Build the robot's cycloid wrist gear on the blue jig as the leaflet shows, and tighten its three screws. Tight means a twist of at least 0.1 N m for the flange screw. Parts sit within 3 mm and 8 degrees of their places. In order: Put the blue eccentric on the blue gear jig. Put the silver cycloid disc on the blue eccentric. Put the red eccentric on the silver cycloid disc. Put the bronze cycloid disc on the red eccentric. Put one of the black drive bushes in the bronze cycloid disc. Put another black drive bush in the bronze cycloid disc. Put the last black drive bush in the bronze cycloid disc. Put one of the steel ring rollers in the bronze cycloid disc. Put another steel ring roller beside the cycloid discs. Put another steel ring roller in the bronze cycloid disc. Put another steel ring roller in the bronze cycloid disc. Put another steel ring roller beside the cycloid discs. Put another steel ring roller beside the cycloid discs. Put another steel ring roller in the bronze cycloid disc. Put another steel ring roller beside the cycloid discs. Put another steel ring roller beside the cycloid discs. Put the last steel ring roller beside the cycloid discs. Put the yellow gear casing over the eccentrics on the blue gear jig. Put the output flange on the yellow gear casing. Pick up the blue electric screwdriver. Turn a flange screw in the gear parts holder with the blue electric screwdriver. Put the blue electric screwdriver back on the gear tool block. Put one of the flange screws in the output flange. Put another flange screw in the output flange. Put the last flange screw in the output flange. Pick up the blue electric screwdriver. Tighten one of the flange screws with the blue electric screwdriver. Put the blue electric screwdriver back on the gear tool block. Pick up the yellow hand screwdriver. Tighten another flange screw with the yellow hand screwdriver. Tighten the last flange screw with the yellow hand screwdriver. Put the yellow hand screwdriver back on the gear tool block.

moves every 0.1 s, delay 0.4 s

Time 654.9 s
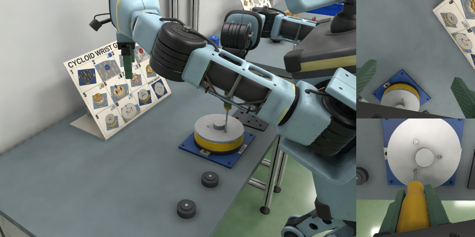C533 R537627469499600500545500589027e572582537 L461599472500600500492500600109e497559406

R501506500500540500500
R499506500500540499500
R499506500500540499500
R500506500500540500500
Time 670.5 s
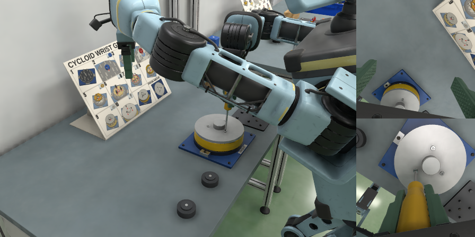C533 R537627469499600501470499595027e571584537 L461599472500600500492500600109e497559406

R500506501499523500500
R500506501499531500500
R500506499500537500500
R500505499500539500500
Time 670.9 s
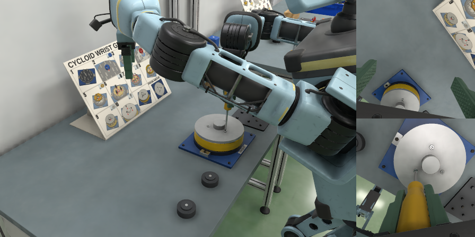C533 R537627469500600501482499598027e571584536 L461599472500600500492500600109e497559406

R500506499500539500500
R500506500499540500500
R500506500499540500500
R500505500499540500500
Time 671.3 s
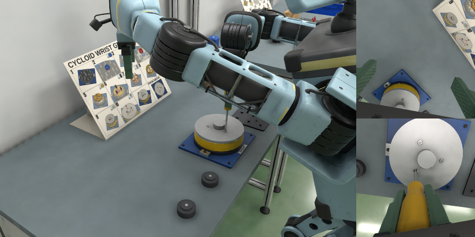C533 R537627469499600501532500595027e571583536 L461599472500600500492500600109e497559406

R500505499500540500500
R499506499500540499500
R500506500499539500500
R500506500499539500500
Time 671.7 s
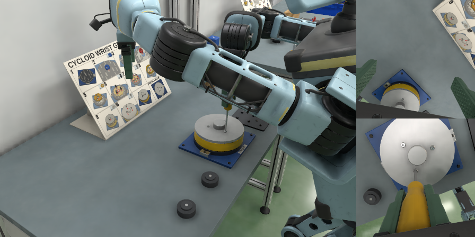C533 R537627469499600500579501561027e571583537 L461599472500600500492500600109e497559406

R500505500499540500500
R500506499500540500500
R500506499500540500500
R500506500499540500500
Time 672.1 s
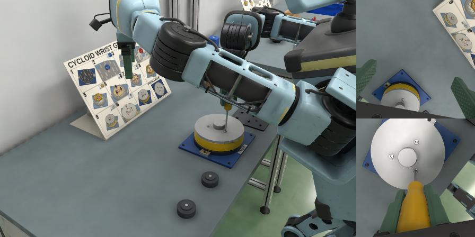C533 R537627469499600500600501507027e572582537 L461599472500600500492500600109e497559406

R500505500499540500500
R500506500499540500500
R499506500499540499500
R499506500499540499500
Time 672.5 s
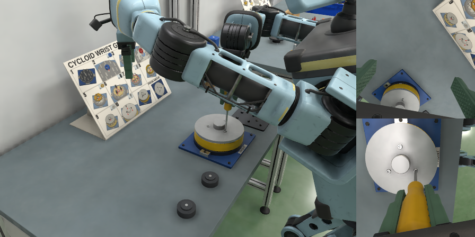C533 R536627468499600501587501450027e572581536 L461599472500600500492500600109e497559406

R500506499500540500500
R499506499500539500500
R500505500499539500500
R499506501499540500500
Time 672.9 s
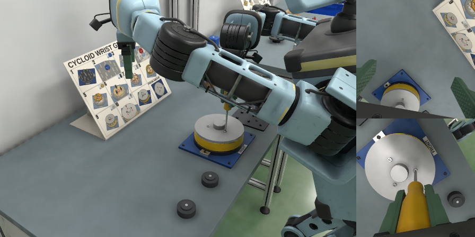C533 R536627469500600501544501410027e572580536 L461599472500600500492500600109e497559406

R500506501499540500500
R499506500500540500500
R500506500500540500500
R500506500500540500500
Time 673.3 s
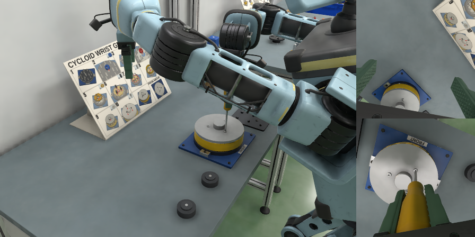C533 R536627469500600501488501401027e572579537 L461599472500600500492500600109e497559406

R501506500500540501500
R501506500500540501500
R500506501499539500500
R500506501499534500500
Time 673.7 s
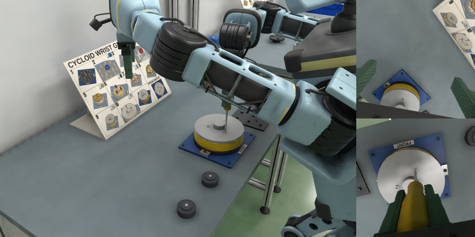C533 R536627469500600501434501425027e572577537 L461599472500600500492500600109e497559406

R500506501499527500500
R500506500500515500500
hold
R499506500500501499500
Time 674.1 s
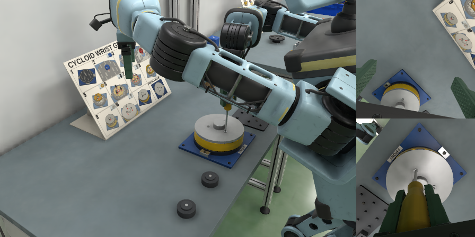C533 R536627469499600500405500470027e573576537 L461599472500600500492500600109e497559406

hold
hold
R500503500
R500500500
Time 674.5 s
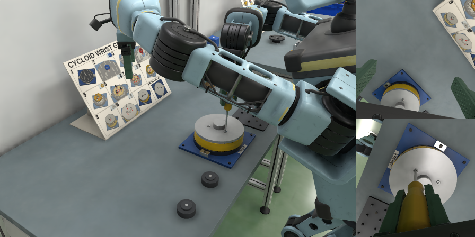C533 R536627469500600501401500483027e573575537 L461599472500600500492500600109e497559406

R500498500500496500500
R500496500500490500500
R500496500500483500500
R499498500500477500500
R499500500500467500500
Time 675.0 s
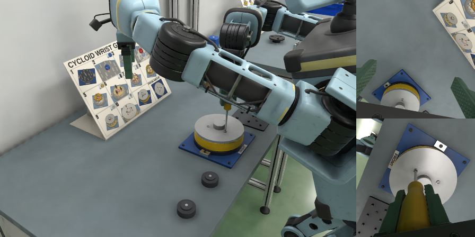C533 R536627469500600501402500483027e572575537 L461599472500600500492500600109e497559406

R500500499500457500500
R501500499500453500500
R500500500500452500500
R500500500500452500500
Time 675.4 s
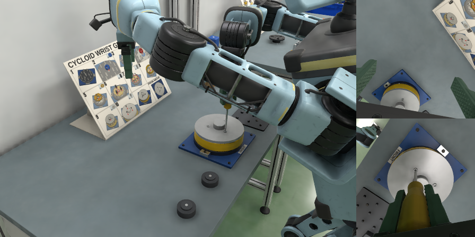C533 R536626469500600501411500455027e572576537 L461599472500600500492500600109e497559406

R500500500500453500500
R500501500500453500500
R500501499500452500500
R500500499500452500500
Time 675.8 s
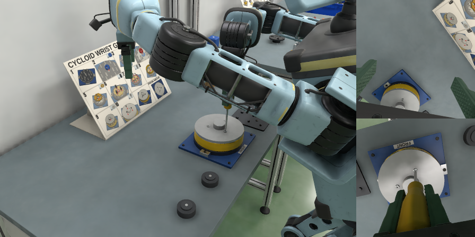C533 R536626469500600500461500408027e572579537 L461599472500600500492500600109e497559406

R500499500500452500500
R500500500500452500500
R501501500500452500500
R501501500500452500500
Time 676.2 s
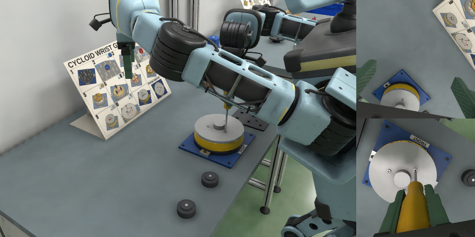C533 R536626469499600500531500405027e572581536 L461599472500600500492500600109e497559406

R501500499501452500500
R501500499501452500500
R500500500500452499500
R500500500500452499500
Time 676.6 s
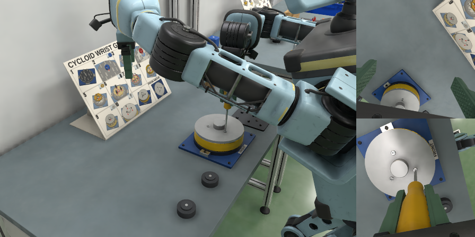C533 R536626469499600500586500449027e571583537 L461599472500600500492500600109e497559406

R500500500500452500500e501493501
R500500501500452500500e502486502
R500499501500452500500
R501499500500452500500
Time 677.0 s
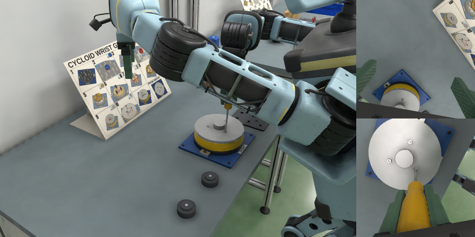C533 R537626468500600500598500519027e571585536 L461599472500600500492500600109e497559406

R501499501500452500500
R500500501500452500500
R500500501500454500500
R500500500501462500500
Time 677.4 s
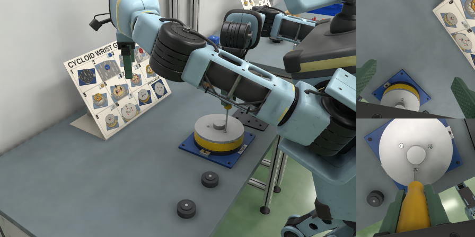C533 R537626469500600500561500579027e571582537 L461599472500600500492500600109e497559406

R500501499501472500500
R500502500500481500500
R500503500500487500500
R500502500500493500500
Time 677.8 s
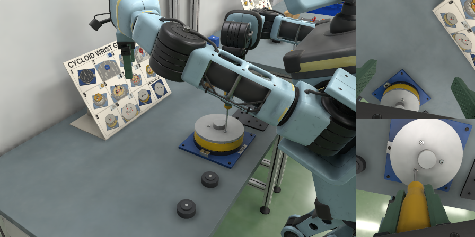C533 R537626469500600500497500600027e571584537 L461599472500600500492500600109e497559406

hold
R500500500
R500500500500500500500
hold
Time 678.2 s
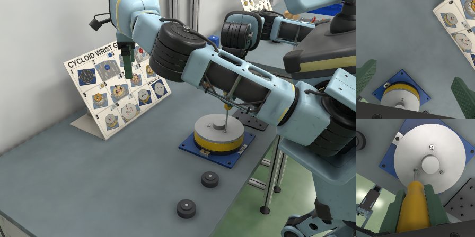C533 R537627469500600500471500596027e571585537 L461599472500600500492500600109e497559406

R500502500
R500505500
R500506500
R500507500
R499507500500504499500
R499506500500509499500
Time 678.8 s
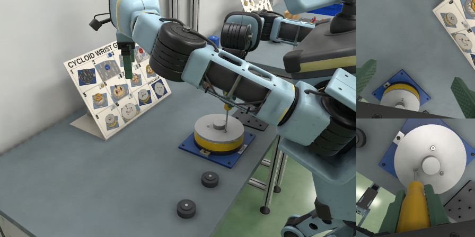C533 R537627469499600500470500595027e571585537 L461599472500600500492500600109e497559406

R500506500500515500500
R500506500500522500500
R500506501499531500500
R500505501499537500500
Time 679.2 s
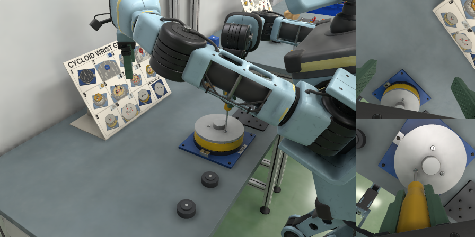C533 R537627469500600501474499597027e571585536 L461599472500600500492500600109e497560406

R500505499500539500500
R501506499500539500500
R500506499500540500500
R500505500499540500500
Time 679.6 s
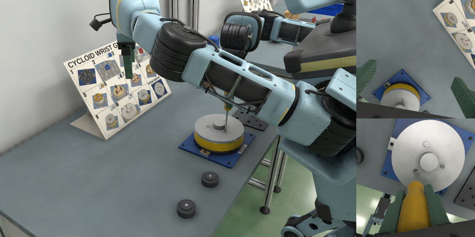C533 R537627469500600500511500599027e571585537 L461599472500600500492500600109e497560406

R499505500499540499500
R500506500499540500500
R500506499500540500500
R500506499500539500500
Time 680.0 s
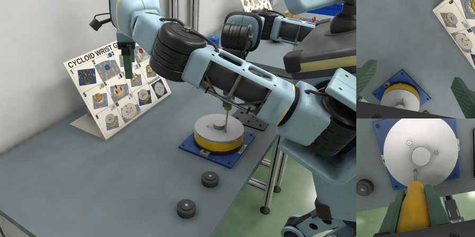C533 R537627469499600501564500577027e571584536 L461599472500600500492500600109e497559406

R500505500499539500500
R500506500499540500500
R500506500499540500500
R500505499500540500500
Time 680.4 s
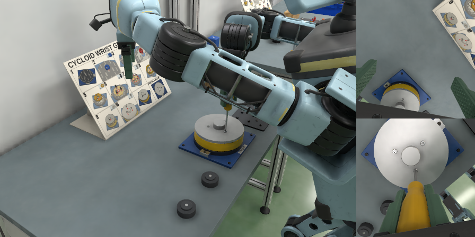C533 R537627468499600501596500528027e571583536 L461599472500600500492500600109e497559406

R499506500499540499500
R499506500499540499500
R500505500499540500500
R499506499500540500500
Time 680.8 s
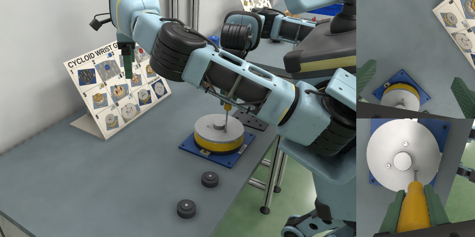C533 R537627469499600501596501470027e571582536 L461599472500600500492500600109e497560406

R499506499500540500500
R500506501499539500500
R500506500499539501500
R499505501499540500500
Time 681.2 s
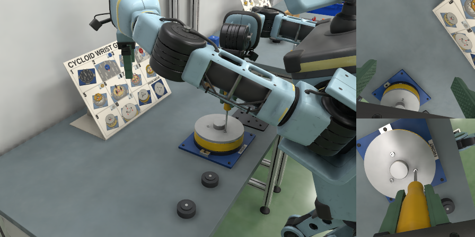C533 R536627469500600501563501422027e571581536 L461599472500600500492500600109e497559406

R499506499500540500500
R499506500500540500500
R501506500500540501500
R501505501499540501500
